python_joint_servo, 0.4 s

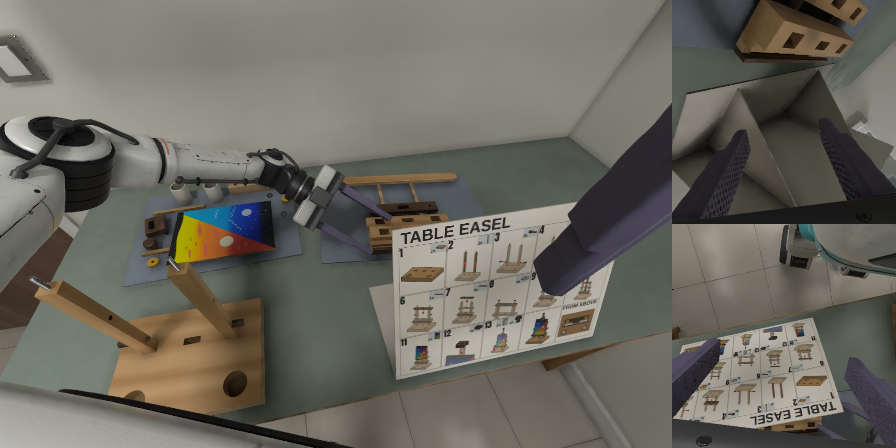R joints 116 42 -61 121 -45 115 -85, 252 -171 1222, 0 0 -100, 0 100 0, 128. L joints 82 24 -120 61 1 56 32, 518 -8 904, -14 -89 -43, 78 -37 51, 72. Torso joints 399. Base. Head 10 50. Camera 146 13 1364, 63 11 -77, 17 -99 0
right.servo_j([2.030, 0.738, -1.057, 2.116, -0.779, 2.012, -1.481])
right.gripper.move(0.128)
left.servo_j([1.433, 0.425, -2.099, 1.061, 0.009, 0.970, 0.564])
left.gripper.move(0.072)
torso.move(0.399)
base.move(0.000, 0.000, 0.000)
head.move(0.173, 0.872)

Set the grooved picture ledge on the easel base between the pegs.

right.servo_j([2.028, 0.739, -1.057, 2.117, -0.780, 2.012, -1.483])
left.servo_j([1.510, 0.403, -2.246, 1.234, 0.219, 0.525, 1.067])
